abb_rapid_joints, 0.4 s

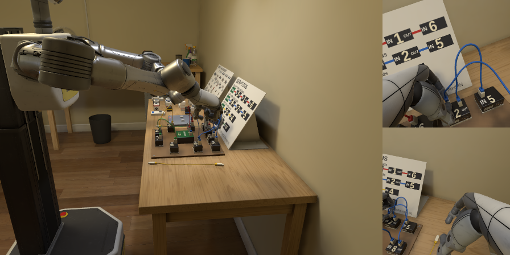R joints 70 78 -80 120 52 -41 92, 663 -243 970, 3 42 -90, 99 -11 -1, 12, tips 16 31 122, 18 71 124, 7 47 80, -11 43 71. L joints 72 36 -88 90 38 -51 101, 743 8 828, 1 -30 -95, -100 -6 1, 0, tips 18 -39 122, 19 -62 123, 7 -49 68, -11 -47 60. Torso joints 679. Base. Camera 488 -1171 1285, 12 93 -35, 99 -12 1
T_ROB_R: MoveAbsJ [69.7,78.0,-79.6,120.1,52.2,-41.3,91.7], vmax, fine, tool0;
T_ROB_R: g_MoveTo 12.2;
T_ROB_R: Set_thumb [16.4,30.6,122.3];
T_ROB_R: Set_index [18.0,71.4,123.9];
T_ROB_R: Set_middle [6.9,46.6,80.3];
T_ROB_R: Set_ring [-10.9,43.2,71.4];
T_ROB_L: MoveAbsJ [71.9,35.8,-87.8,90.2,37.8,-50.8,100.8], vmax, fine, tool0;
T_ROB_L: g_MoveTo 0.2;
T_ROB_L: Set_thumb [17.7,-38.8,122.0];
T_ROB_L: Set_index [19.0,-61.9,123.3];
T_ROB_L: Set_middle [7.2,-48.5,67.7];
T_ROB_L: Set_ring [-11.2,-46.5,60.0];
Set_torso [678.6];
Set_base [0.0,0.0,0.0];

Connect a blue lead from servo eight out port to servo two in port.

T_ROB_R: MoveAbsJ [69.7,78.0,-79.6,120.0,52.2,-41.3,91.7], vmax, fine, tool0;
T_ROB_R: Set_thumb [16.3,30.8,121.8];
T_ROB_R: Set_middle [6.8,46.7,80.1];
T_ROB_R: Set_ring [-10.9,43.2,71.5];
T_ROB_L: MoveAbsJ [70.7,35.3,-87.8,89.6,36.9,-50.9,101.4], vmax, fine, tool0;
T_ROB_L: g_MoveTo 0.0;
T_ROB_L: Set_thumb [20.7,-65.8,109.0];
T_ROB_L: Set_index [24.3,-37.7,108.1];
T_ROB_L: Set_middle [7.2,-48.1,68.1];
T_ROB_L: Set_ring [-11.2,-45.7,60.6];
Set_base [0.1,-0.1,0.0];
